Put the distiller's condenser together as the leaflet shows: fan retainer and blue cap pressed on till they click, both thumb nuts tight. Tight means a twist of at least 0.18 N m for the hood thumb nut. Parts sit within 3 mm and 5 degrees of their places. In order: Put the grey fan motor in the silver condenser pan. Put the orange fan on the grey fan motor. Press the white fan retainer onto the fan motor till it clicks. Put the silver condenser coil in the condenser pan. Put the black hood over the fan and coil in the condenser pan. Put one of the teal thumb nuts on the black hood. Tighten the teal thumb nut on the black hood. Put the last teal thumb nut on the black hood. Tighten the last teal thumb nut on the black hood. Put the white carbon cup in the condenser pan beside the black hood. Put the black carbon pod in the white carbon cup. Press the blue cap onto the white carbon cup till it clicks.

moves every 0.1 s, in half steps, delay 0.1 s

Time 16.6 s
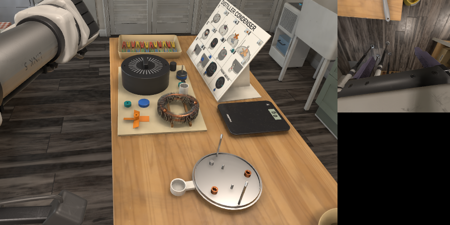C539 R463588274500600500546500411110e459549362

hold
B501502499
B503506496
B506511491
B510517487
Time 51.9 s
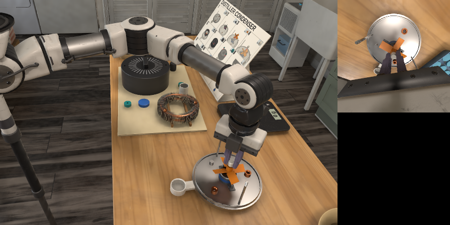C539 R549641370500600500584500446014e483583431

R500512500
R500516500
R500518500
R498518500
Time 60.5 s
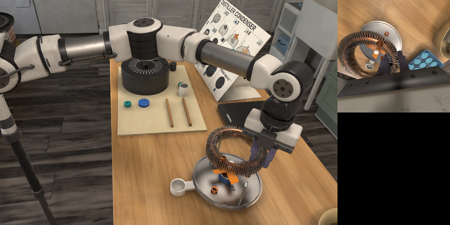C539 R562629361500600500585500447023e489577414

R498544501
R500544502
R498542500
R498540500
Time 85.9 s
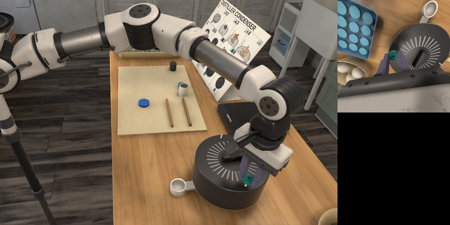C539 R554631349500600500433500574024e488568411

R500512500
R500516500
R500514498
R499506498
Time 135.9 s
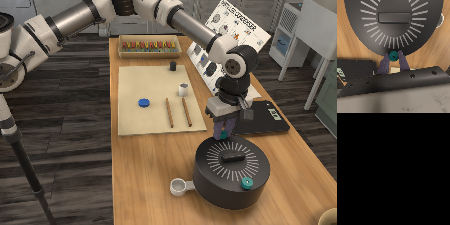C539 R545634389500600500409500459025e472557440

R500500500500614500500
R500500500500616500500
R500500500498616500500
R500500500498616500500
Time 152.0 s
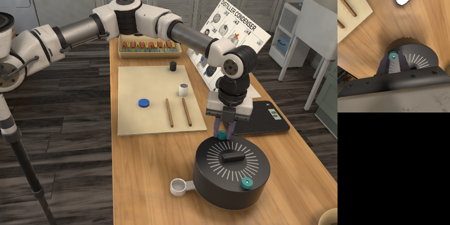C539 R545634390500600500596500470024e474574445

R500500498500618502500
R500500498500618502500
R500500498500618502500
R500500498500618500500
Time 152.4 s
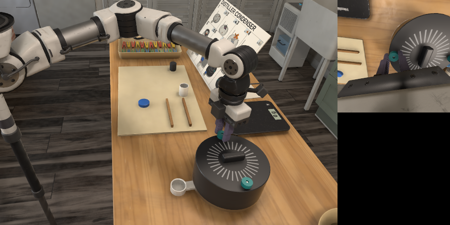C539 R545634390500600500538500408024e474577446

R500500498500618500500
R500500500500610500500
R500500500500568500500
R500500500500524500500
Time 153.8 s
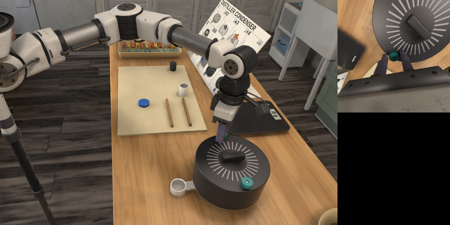C539 R545635390500600500455500411034e474579446

R500500500500414500500
R500500500500394500500
R500500500500390500500
R500500500500390500500
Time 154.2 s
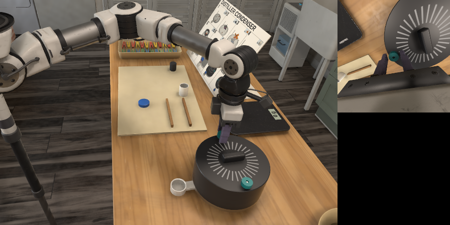C539 R545634390500600500507500400034e474577446

R500500500500390500500
R500500500500390500500
R500500500500390500500e500500500
R500500500500390500500
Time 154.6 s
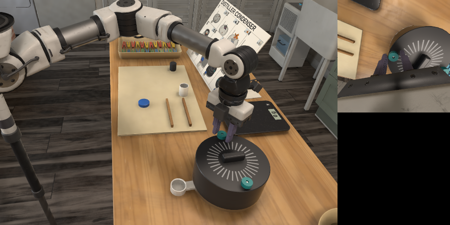C539 R545634390500600500578500437034e474575445

R500500500500390500500
R500500500500390500500
R498500500500390500500
R500500500500390500500
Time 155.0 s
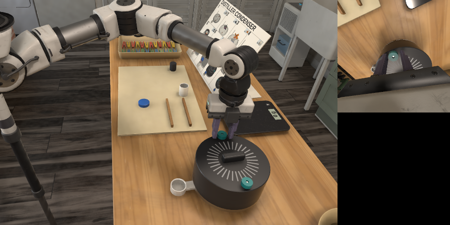C539 R545635390500600500599500514034e474574445

R500500500500390500500
R500500500500390500500
R500500500500390500500
R500500500500390500500
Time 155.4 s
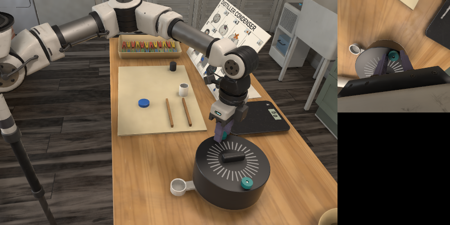C539 R545635390500600500557500582034e474571444

R500500500500390500500
R498500500500392500500
R500500500502392500500
R500500500502390500500
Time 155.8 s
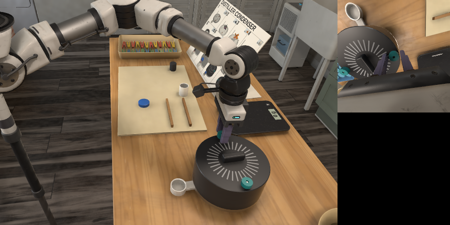C539 R545635389500600500479500598034e473568444

R500500500500390500500
R500500502500390498500
R500500500500390500500
R500500500500390500500
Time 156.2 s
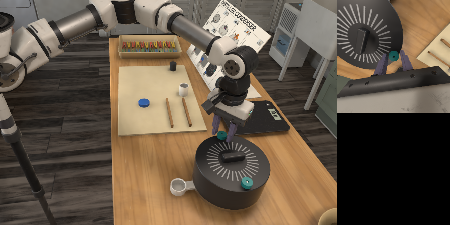C539 R545635390500600500414500551034e473564443

R500500500500390500500
R500500500502390500500
R500498500500396500465
R500500500500436500500
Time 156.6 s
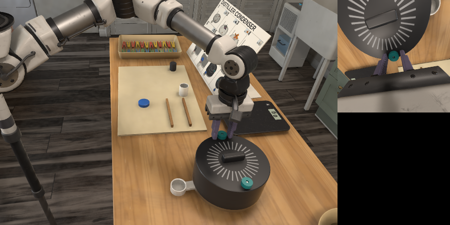C539 R545635389500600500404500472034e473559440

R500500500500478500500
R500500500500496500500
hold
hold
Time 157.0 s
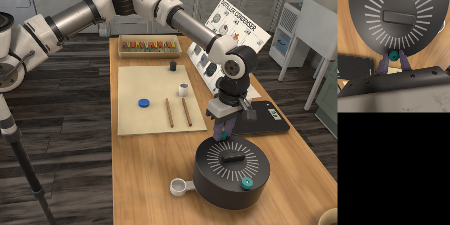C539 R545635389500600500416500446025e472557440

hold
hold
R500500500500548500500
R500500500500594500500
R500500500500612500500
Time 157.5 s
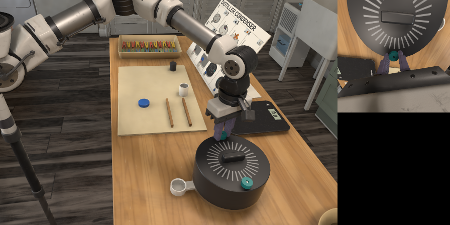C539 R545635389500600500409500458024e472558440

R500500500500614500500
R500500500500614500500
R500500500500614500500
R500500500500614500500
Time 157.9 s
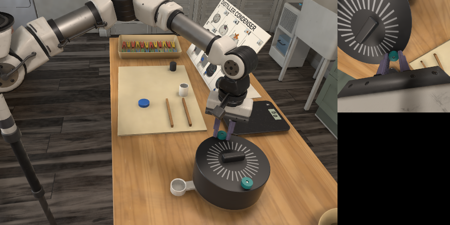C539 R545635389500600500408500539024e473563442

R500500500500614502500
R500500500500614502500
R500500500500614500500
R500500500500614500500
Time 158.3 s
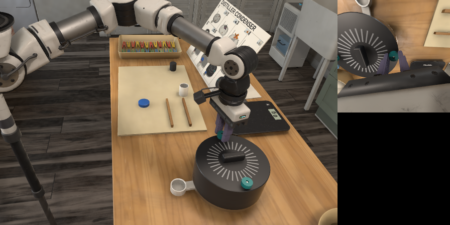C539 R545635390500600500469500595024e473567444

R500500500500614500500
R500500500500614500500
R500500498500614500500
R500500498500614500500
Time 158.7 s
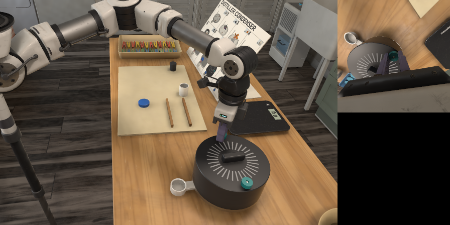C539 R545635390500600500551500586024e474570445

R500500498500614500500
R500500500500614500500
R500500500500614500500
R500500498500614500500
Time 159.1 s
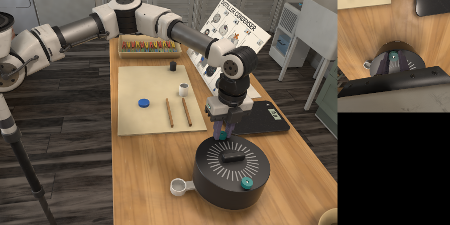C539 R545635390500600500598500519024e474573445

R500500498500614500500
R500498498500614500500
R500498498500610500500
R500498498500598500500
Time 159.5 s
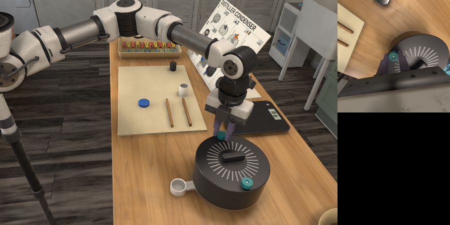C539 R545635390501600500579500439024e474576446

R500498498500582500500
R500498498500568500500
R500498498500560500500
R500498498500550500500
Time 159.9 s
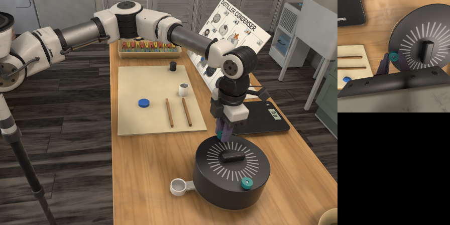C539 R545635390500600500528500404024e474577446

R500498498500542500500
R500500498500532500500
R500500498500524500500
hold
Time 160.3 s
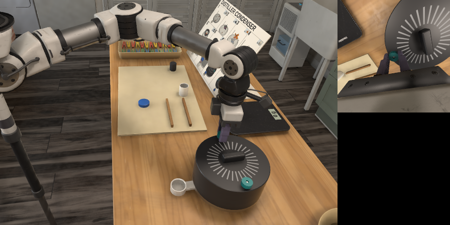C539 R545635390500600500498500400024e474578446

hold
hold
R500500500500508500500
R500500500500514500500
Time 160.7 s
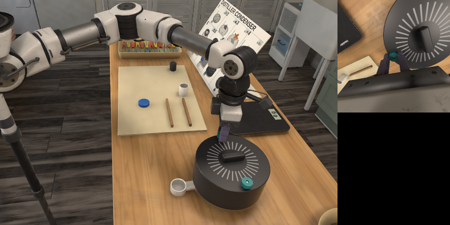C539 R545635390500600500493500400024e474578446

R500500500500514500500
R500500498500512500500
hold
R500500500500506500500
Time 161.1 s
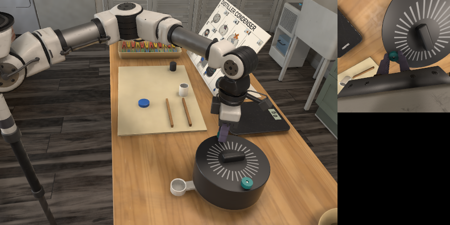C539 R545635390500600500485500401024e474578446

hold
hold
R500500500500502500515
R500500500500502500514
hold
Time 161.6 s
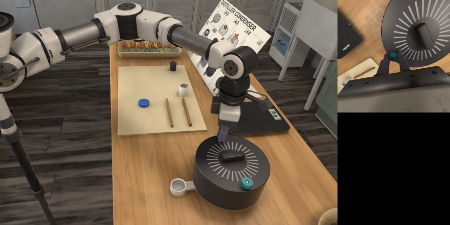C539 R545635390500600500483500401024e474578446

hold
hold
hold
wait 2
R500484500
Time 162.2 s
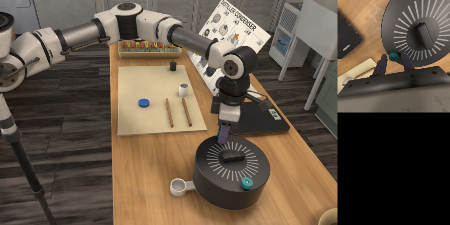C539 R545635390500600500482500402038e474578446

R500466502
R497450514
R489444534500496500514
R481456569500488500500
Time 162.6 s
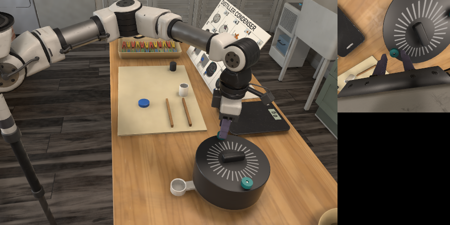C539 R544628391500600500482500402038e474575446

R474476599500478500500
R469492616500466502500
R469498618500458502500
R467500616500454500500
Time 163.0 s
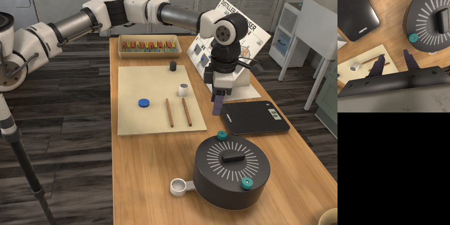C539 R539622410500600500498500400052e463572457

R467500616500454500500
R469502618500454500500
R469506616500454500500
R469512616500454500500
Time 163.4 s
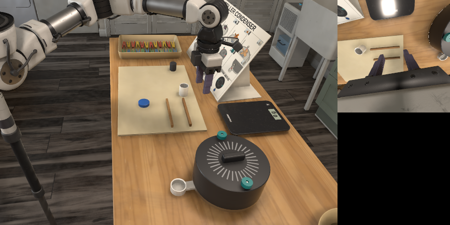C539 R532622435501600500532499405052e448572468

R468520614501456502500
R469534608501466502500
R474546599500476500500
R482556574
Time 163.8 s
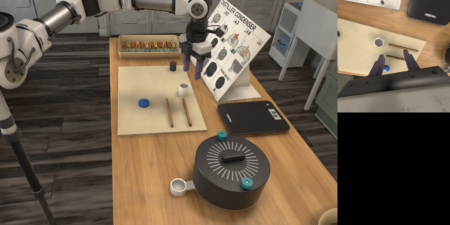C539 R525627459500600500560500420052e437574474

R487558546500496500500
R493548521
R498532508
R500516500
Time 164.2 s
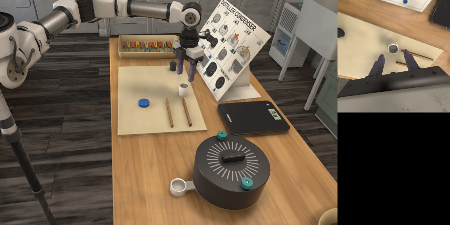C539 R522638471500600499564499424052e432580477

hold
hold
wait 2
R500510500
R500524500
